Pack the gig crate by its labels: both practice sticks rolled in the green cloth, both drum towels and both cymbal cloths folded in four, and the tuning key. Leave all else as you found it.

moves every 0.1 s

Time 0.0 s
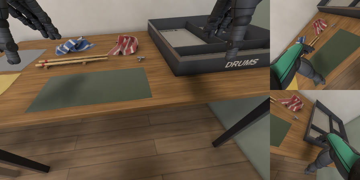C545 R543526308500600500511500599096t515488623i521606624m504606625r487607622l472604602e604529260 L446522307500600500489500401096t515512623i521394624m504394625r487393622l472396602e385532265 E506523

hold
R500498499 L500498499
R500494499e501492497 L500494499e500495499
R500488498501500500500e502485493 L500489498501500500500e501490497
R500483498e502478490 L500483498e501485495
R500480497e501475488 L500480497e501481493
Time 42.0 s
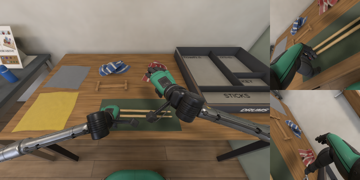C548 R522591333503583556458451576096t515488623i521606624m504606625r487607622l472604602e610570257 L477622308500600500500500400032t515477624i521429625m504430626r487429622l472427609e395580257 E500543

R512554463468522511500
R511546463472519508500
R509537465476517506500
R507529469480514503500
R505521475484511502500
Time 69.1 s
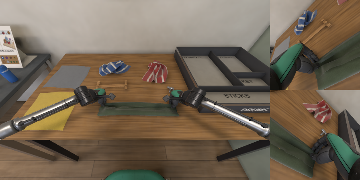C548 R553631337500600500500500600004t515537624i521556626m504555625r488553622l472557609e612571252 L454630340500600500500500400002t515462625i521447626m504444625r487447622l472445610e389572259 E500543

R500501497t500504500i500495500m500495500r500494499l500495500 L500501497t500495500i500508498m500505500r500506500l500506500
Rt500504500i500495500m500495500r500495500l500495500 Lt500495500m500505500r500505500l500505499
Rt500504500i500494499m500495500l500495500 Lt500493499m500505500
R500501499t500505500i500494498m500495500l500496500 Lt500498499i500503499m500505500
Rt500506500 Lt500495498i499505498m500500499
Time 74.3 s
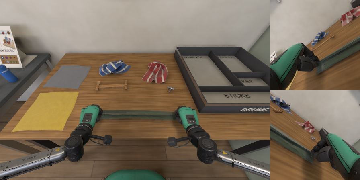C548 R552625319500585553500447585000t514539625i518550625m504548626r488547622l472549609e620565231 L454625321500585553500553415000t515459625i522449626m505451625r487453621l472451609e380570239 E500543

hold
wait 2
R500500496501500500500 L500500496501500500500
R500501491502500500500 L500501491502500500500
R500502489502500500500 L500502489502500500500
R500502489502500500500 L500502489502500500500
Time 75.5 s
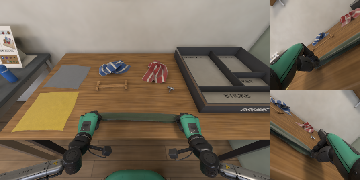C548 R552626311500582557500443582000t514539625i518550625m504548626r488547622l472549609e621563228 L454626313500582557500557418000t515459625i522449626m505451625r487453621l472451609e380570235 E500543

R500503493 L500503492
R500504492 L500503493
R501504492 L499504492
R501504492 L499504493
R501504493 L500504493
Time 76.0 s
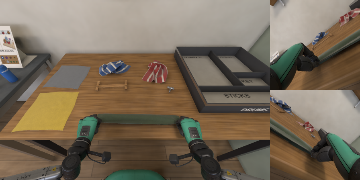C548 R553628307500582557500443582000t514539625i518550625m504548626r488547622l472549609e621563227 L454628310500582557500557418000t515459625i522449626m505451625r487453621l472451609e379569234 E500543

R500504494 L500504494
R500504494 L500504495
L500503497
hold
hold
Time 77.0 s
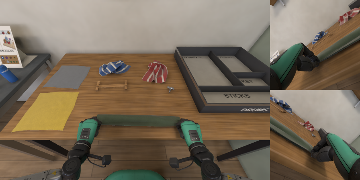C548 R553629305500582557500443582000t514539625i518550625m504548626r488547622l472549609e621563226 L454630308500582557500557418000t515459625i522449626m505451625r487453621l472451609e380570234 E500543

hold
hold
R500500499499500500500 L500498499499500501500
R500498498498500500500t503519492i502490496m500497497r499503500l500503500 L500497498498500501500t502483493i499510496m500501499r500497501l500497501
R500497497497500500500t502505497i503504500m500506499r499510501l499507500 L500496498497500500500t501496497i499500499m499494500r500492500l499492501
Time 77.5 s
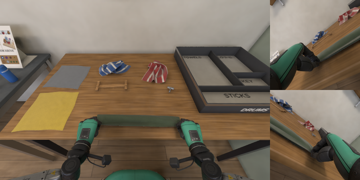C548 R553629305500583556500444583000t515538625i520550625m504548625r487549622l472551609e621563227 L454629307499583556499556417000t515459625i522449626m504450625r487452622l472449609e379569234 E500543

R500497497497500500500t501495499i502506499m500512500r500516502l499512501 L500497497497500500500t500507499i499490500m499489500r500488500l500486501
R500496498497500500500t500494499i501513501m500513501r501510500l500511500 L500497497497500500500t500508500i499487501m500489501r501491499l500491500
R500496498497500500500t500492500i500515500r501505499l501506500 L500497497497500500500t501509500i500486500r500492500l500494499
R499496498497500500500t500496500i500507500m500503500l501504499 L500496498497500500500t500504500i500496499l501497499
R499497498497500500500t500499500i500500499l501502500 L500497498497500500500i500501499
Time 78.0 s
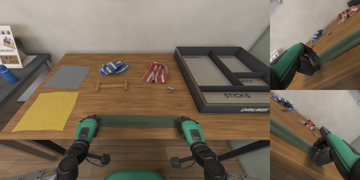C548 R552628303500586552500448586016t515532624i521564626m504561625r488561622l472563609e622560227 L454628306500586552499552414016t515468624i521436626m504438625r487439621l472437609e378567234 E500543

L500497498
Ri500498500 L500499499
Li500501500
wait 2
R496494504t500494500i500506500m500506500r500507500l500506500 L504494503t500506500i500494500m500494500r500494500l500493500
R492490507t500488500i500512500m500512500r500512500l500510500 L508489506t500511500i500488500m500488500r500489500l500489500
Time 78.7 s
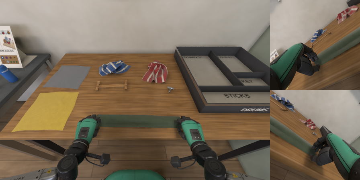C548 R552627303500586550500450586015t515532624i521561625m504562625r488562622l473564609e622560227 L454627305499586550499550414015t515469624i521439625m504438625r487438621l473436609e378567234 E500543

R489489510t500489500i500512500m500511500l500510500 L512488508t500511500i500488500m500489500r500489500l500489500
R487492511i500507500m500507500r500507500l500507500 L514492509
R482495512e491519507 L518495509
R477497512e487525508 L521498510
R473500510e483531507 L524500510
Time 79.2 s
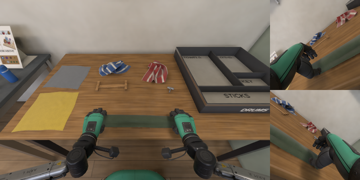C548 R544624309500586550500450586040t515520624i521574625m504575625r488575622l473577610e619568230 L462623310500586551499551414040t514480624i521426625m504426625r487425621l473424609e383574237 E500543

R471501509e480533505 L525501510
R475501507 L521501508
R482500506 L514501506
R491502503 L507503503
R497503501 L502503501
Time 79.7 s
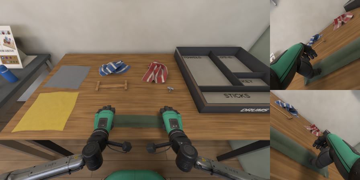C548 R533624313500586550500450586040t515520624i521574625m504575625r488575622l473577610e611580232 L471624314499586550500550414040t514481624i521425625m504426625r487425621l473424609e390583241 E500543

R501504500 L500504500
R501505500 L500505500
R501506500 L500507500
R500507499 L500507500
hold
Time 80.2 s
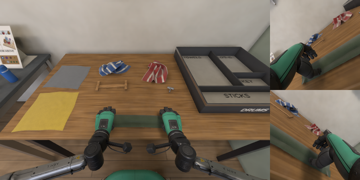C548 R534627313500586550500450586040t515520624i521574625m504575625r488575622l473577610e610580232 L471627314499586551500551414040t514481624i521425625m504426625r487425621l473424609e391583240 E500543

L500501500
hold
hold
R501500498t500499501 L499500498t501501501
R501500496t500498501 L499501496
R501500495 L499501494e498497501
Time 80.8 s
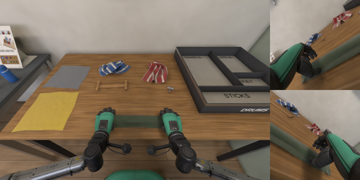C548 R534627312500586550500450586039t515520625i521574625m504575625r488575622l473577610e611580231 L471628313500586550500550414038t515478625i521425625m504426625r487425621l473424609e391583240 E500543

R501500495 L500501494
R501501495 L500500495t500504500
R501501495t500497500 L500501495
R500500495 L499501494t499504500
R500500495 L499501494t499504500
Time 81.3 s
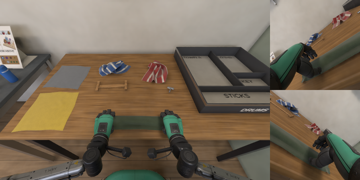C548 R534627309500586550500450586039t516520624i521574625m504575625r488575622l473577610e611579230 L470628310500586551500551414038t516479624i521425625m504426625r487425621l473424609e390582239 E500543

R501500494t499496500 L499500495t499505500
R502501494 L499500495
R502501494 L499500495t499505501
R501501495 L500501494
R501501495t498496500 L500501494
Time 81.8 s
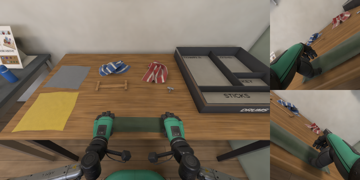C548 R535627306500586550500450586039t516520624i521574625m504575625r488575622l473577610e612578229 L470627308500586551500551414039t516480625i521425625m504426625r487425621l473424609e389582238 E500543

R501501495 L499501495t498505500
L499501497
Rt497495501 L499501499
Lt497505500
hold
Rt497494500
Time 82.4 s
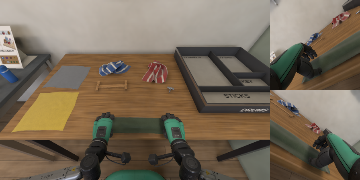C548 R535627305500586550500450586039t516520624i521574625m504575625r488575622l473577610e612578228 L470627306500586550500550414040t516481624i521425625m504426625r487425621l473424609e389582238 E500543

hold
Rt496494500
R501499501499500500500t496490500i500504500m500504500r500503500l500504500 L499500501499500500500t497509500i500496500m500496500r500495500l500495500
R500495503495500500500t496488500i500505500m500505500r500505500l500505500 L499495503495500500500t497511500i500495500m500495500
R498491505492500500500t496488500 L499491504492500500500t496511500l500496500
R496490506490500499500t497491500 L500489506490500500500t497508500
R495491507489500500500t501501500 L501492507489500500500t501498500
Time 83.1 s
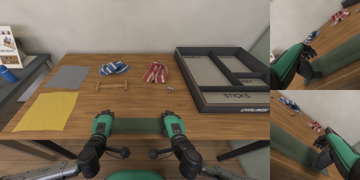C548 R534625306500591542500458591057t512508624i521579625m504579625r488580622l473581610e612578230 L470625307500591542500542409056t512492624i521421625m504421625r487421621l473418609e388581239 E500543

R494495509487500500500t503506500 L502495509487500500500t503495500
R491497511485500500500 L502497510485500500500t502494500
R489498512484500500500t502504500 L501498512484500500500t501497500
R487498512483499500500e484512526 L501498512483500500500
R489499510485499500500e486509524 L501499509485500500500
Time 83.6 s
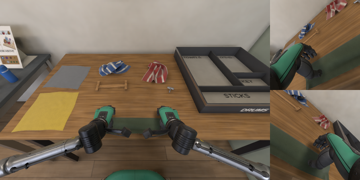C548 R530624310500598520501480598051t515514624i521579625m504580625r488580622l473581610e607583240 L471624311500598521500521402051t515486624i521421625m504421625r487421621l473418609e391581247 E500543

R493499508488500500500 L501499507488501500500
R497501504492500500500 L501501504492500500500
R499503501495500500500 L501503502495500500500
R500505501497500500500 L500505500497500500500
R500507501497500500500 L500506501497500500500
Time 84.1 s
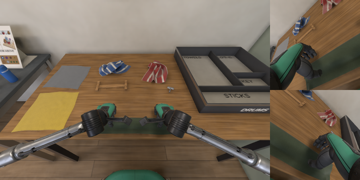C548 R528625312500600503500497600050t515514624i521579625m504580625r488580622l473581610e603585245 L471625313500600504499504400051t515486624i521421625m504421625r487421621l473418609e393581251 E500543

R500508501497500500500 L500508501
R500510500 L500510501498500500500
R500511500499500500500 L500511499
R500510499 L500510499499500500500e500499501
R501506500 L500506499
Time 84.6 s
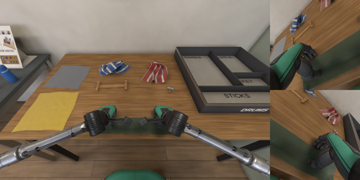C548 R528630312500600500500500600050t515514624i521579625m504580625r488580622l473581610e603586245 L471630313500600500500500400051t515486624i521421625m504421625r487421621l473418609e393582251 E500543

hold
hold
hold
Rt500504500i500496500m500496500r500496500l500498500 Lt500496500i500504500m500504500r501504500l500505500
Rt500505500i500495500m500495500r500495500l500497500 Lt500495500i500505500m500505500r501505500l500506500
Rt500505500i500495500m500495500r500494500l500497500 Lt500495500i500505500m500505500r500505500l500506500
